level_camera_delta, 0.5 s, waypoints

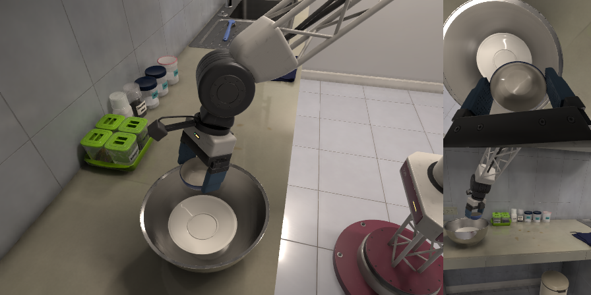R -55 412 378, -28 94 -20, -57 0 82, 83. Camera 592, -2 68 74, 100 2 0

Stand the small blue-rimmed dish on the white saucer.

R501574451500495500490
